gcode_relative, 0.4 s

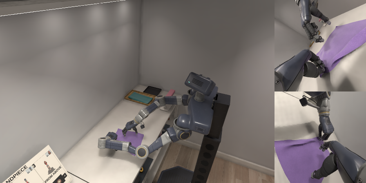R 497 151 78, 2 -12 -99, 83 56 -5, 84, tips 15 -3 125, 24 96 125, 6 96 125, -10 40 66, -21 39 60. L 613 240 24, 24 -34 -91, 9 94 -33, 0, tips 16 -39 125, 24 -51 126, 6 -49 126, -10 -43 56, -22 -42 51. Base. Camera -29 1184 1179, 36 -78 -51, -90 -43 2

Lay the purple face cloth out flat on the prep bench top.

T1 G91 G1 X43.1 Y-18.1 Z-8.6 A4.4 B0.1 C-13.9 S84.6
